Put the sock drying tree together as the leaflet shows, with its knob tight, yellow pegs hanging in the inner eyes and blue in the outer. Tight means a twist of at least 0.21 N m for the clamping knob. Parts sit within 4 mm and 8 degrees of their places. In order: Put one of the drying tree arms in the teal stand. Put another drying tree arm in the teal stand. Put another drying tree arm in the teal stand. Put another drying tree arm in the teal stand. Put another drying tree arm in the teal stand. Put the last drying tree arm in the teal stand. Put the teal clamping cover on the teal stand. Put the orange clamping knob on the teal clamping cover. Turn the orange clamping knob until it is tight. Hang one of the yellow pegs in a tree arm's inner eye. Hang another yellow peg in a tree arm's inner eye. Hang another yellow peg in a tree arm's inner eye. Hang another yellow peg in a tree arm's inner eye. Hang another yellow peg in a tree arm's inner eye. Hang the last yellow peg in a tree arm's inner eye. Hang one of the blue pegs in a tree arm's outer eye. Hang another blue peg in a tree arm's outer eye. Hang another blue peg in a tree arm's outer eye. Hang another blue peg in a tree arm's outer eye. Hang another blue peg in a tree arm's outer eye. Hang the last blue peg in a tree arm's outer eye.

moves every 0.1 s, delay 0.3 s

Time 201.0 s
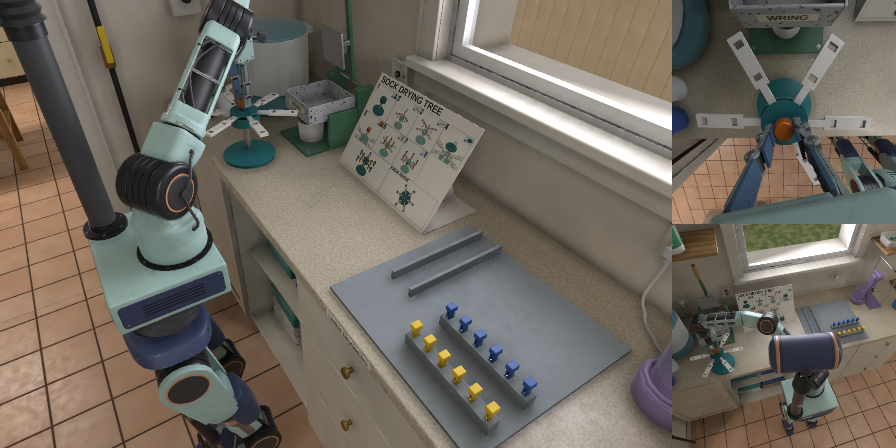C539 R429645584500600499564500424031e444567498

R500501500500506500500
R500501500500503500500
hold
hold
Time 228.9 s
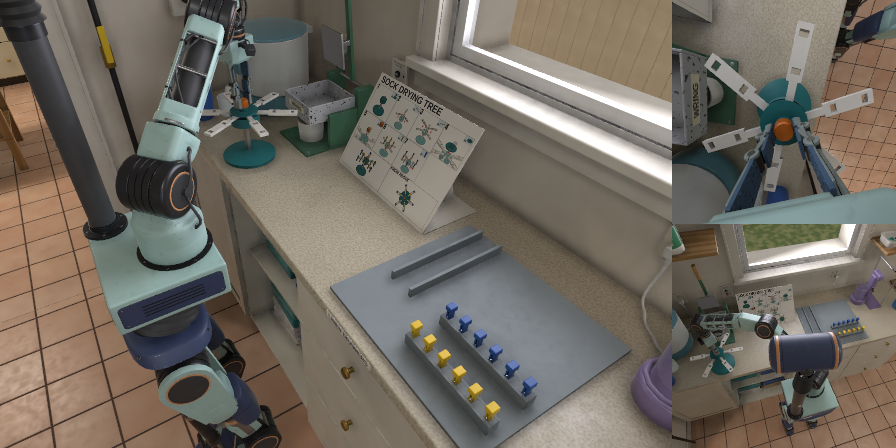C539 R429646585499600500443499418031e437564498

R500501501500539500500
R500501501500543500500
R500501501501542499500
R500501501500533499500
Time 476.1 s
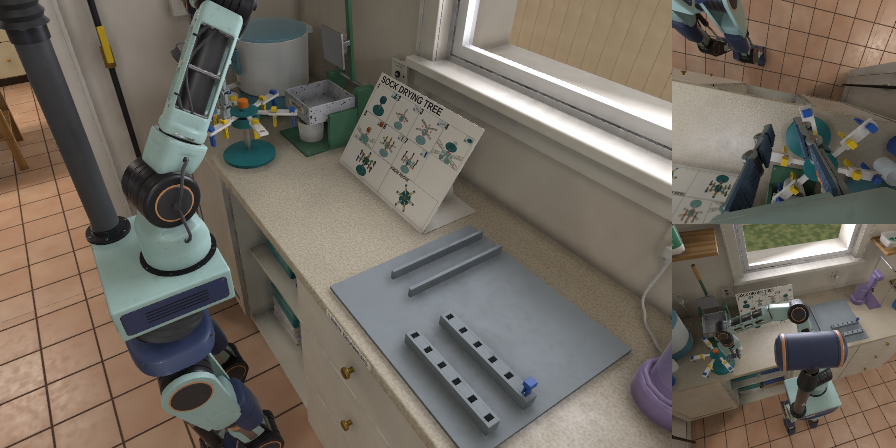C539 R422635543500600502417499556036e453546466

R539502469499513500500e496488467
R539501469499514500500e494490469
R539501470499513499500e490491472
R538502469499514499500e486491474
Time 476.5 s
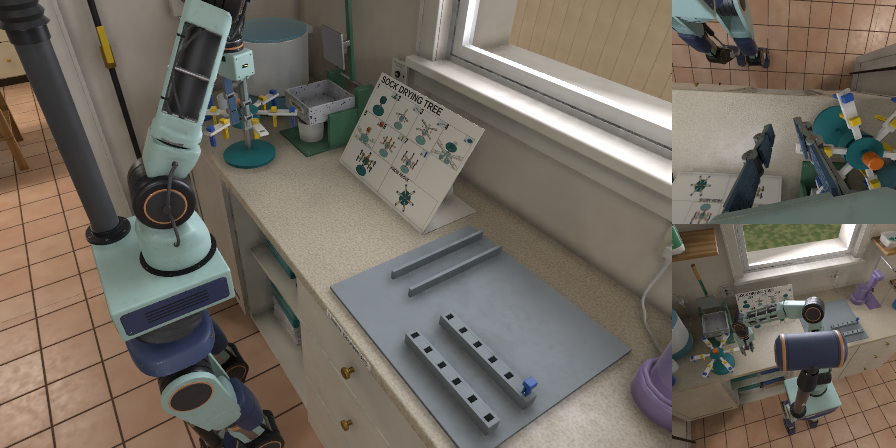C539 R439636530500600501427499569036e453539449

R537502469499515500500e485491478
R537502469499515500500e484493481
R537503469500515500500e483494484
R536502467500516499500e482494487
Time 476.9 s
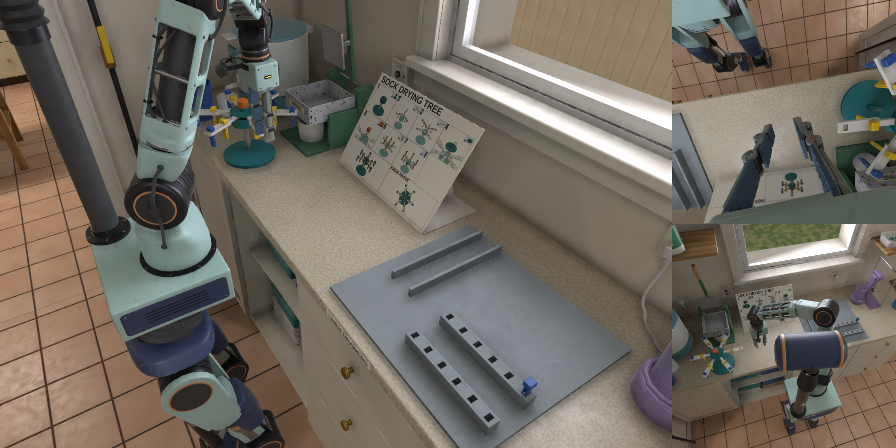C539 R456637516500600501444499583036e449535436

R535501467499516499500e483495491
R536502466499517499500e486497494
R536503466499517500500e491498495
R535503466499517500500e497499495
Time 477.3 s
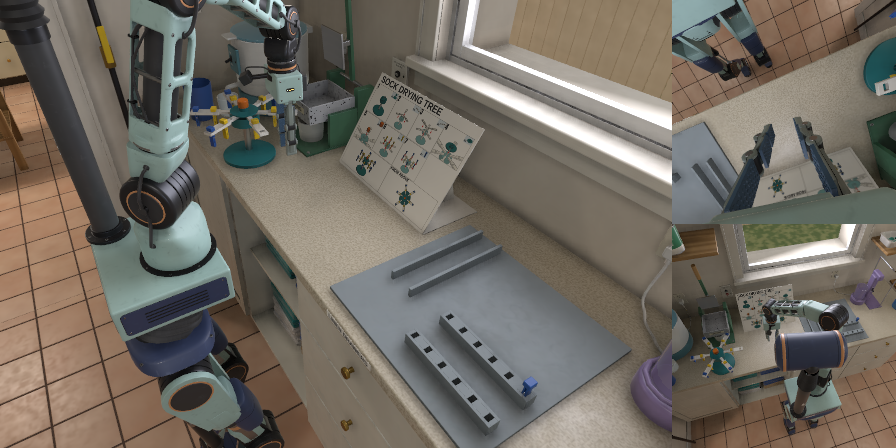C539 R472638502500600501465499594036e441532429

R535503466499517499500e500500494
R534504465500517499500e503501493
R534504464500517499500
R533503464499517500500
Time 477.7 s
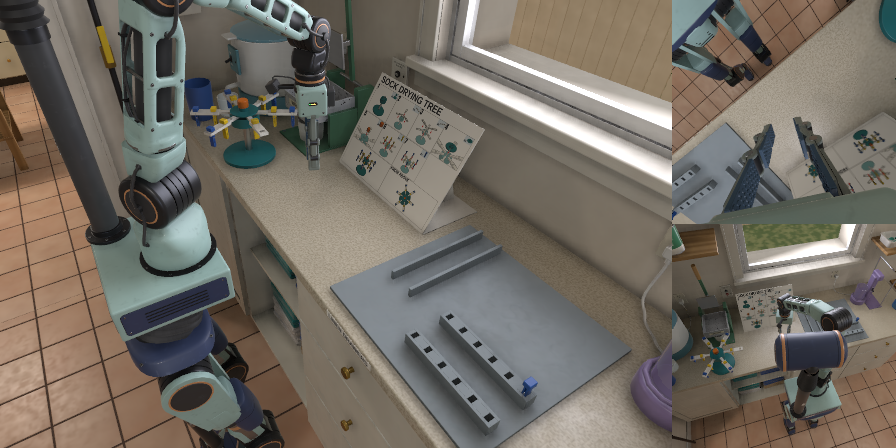C539 R488639486500600501490499600036e437531426

R533503464499518500500
R532503464500517499500
R532503463500517499500
R532504462499517499500e517506485
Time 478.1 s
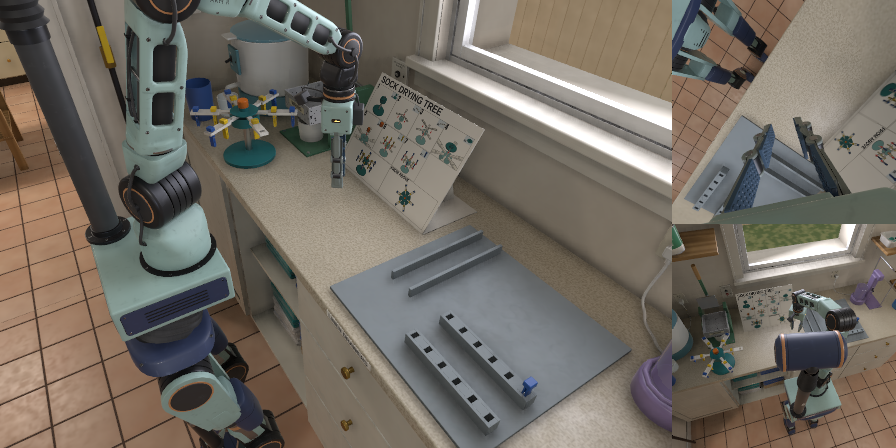C539 R502641470500600500517500599036e440532422

R532504463499516499500
R531504463500516500500
R530504462500516500500
R530505461499515499500
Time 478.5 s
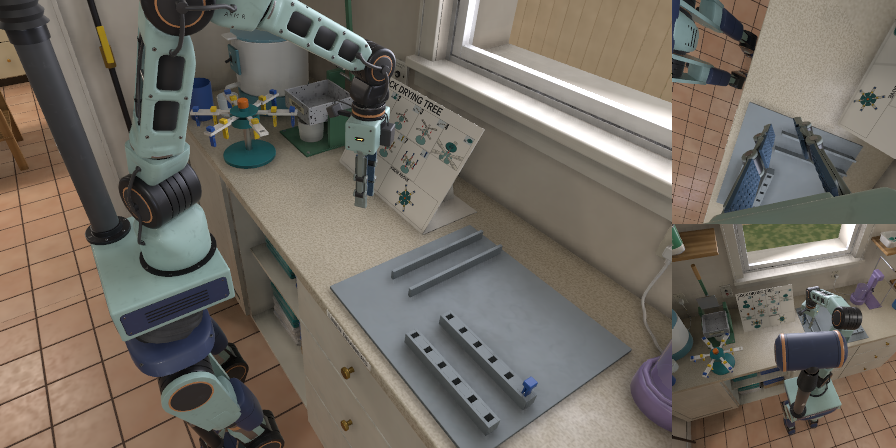C539 R516642454501600500541500591036e446534416

R529505461499515499500e515510485
R528505462499514499500e516511483
R529505461499513499500
R529505461500513500500
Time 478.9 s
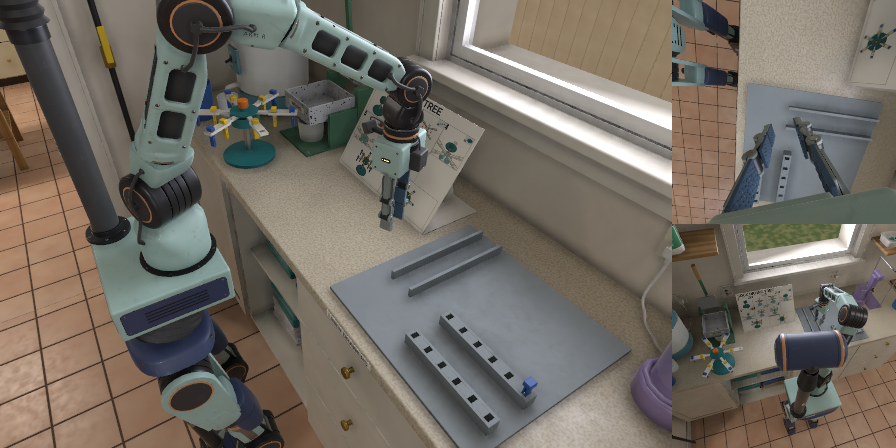C539 R529644436500600500562500578036e454537410

R528505462500513500500
R529504460499512499500
R529504461499511499500e517517485
R529504461500509499500
